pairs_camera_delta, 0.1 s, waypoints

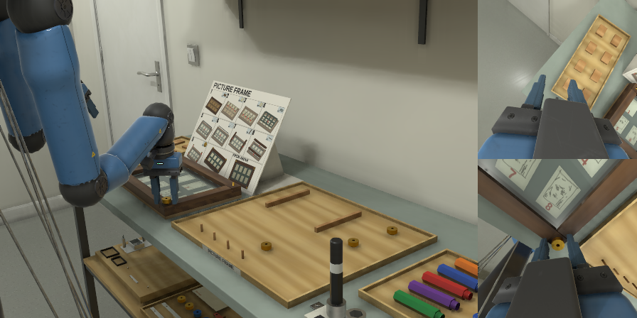R -193 105 1515, 5 94 33, 99 -1 -12, 38. L -517 -159 1954, 29 61 74, 90 9 -43, 46. Base. Camera 1470, -5 -95 -31

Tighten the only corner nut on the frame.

R: position x=+1 y=-1 z=+0 rotation rx=-1.2 ry=-15.9 rz=-5.5 | L: position x=+0 y=+0 z=+0 rotation rx=+0.0 ry=+0.2 rz=+0.3 | base forward=+0 left=+0 turn_left=+0.0
